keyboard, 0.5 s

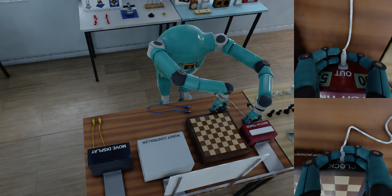R 495 1148 803, -1 100 -3, 95 1 31, 4, tips 0 -12 129, 12 8 130, -12 9 130. L 694 1156 718, 0 100 -3, 97 1 26, 14, tips 0 16 129, 12 -15 130, -12 -15 131. Base. Camera 1178, 2 78 62, 100 -2 0

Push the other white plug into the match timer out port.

R> x4 L> d1 r2 w4 l1
